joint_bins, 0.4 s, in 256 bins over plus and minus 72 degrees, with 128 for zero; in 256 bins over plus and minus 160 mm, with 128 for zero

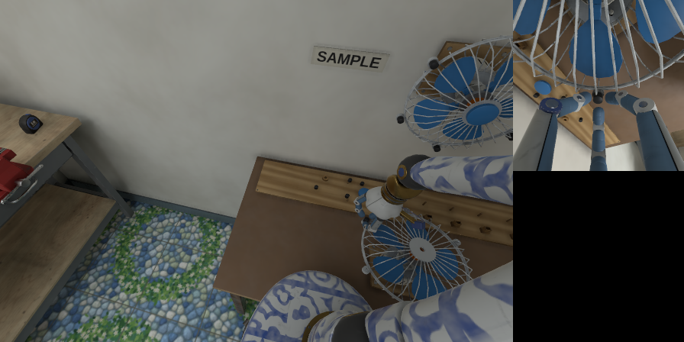R joints 67 25 60 130 -31 36 -104, 409 -76 915, 10 6 -99, -46 89 0, 20, tips 0 -21 147, 18 10 146, -11 7 144. Torso joints 529. Base. Camera 14 168 1548, 61 14 -78, 23 -97 0

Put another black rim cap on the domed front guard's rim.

127 127 129 124 130 137 127 42 128 128 128 128 128 128 125 129 130 128 128 128 128
